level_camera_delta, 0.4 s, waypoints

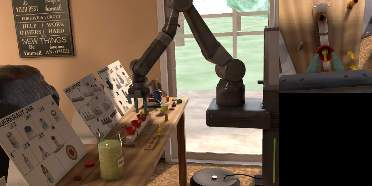R -25 510 1768, 0 100 0, 97 0 -26, 33. Base. Camera 1409, -2 23 97, 100 7 0

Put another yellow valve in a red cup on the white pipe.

R527481482500488500500
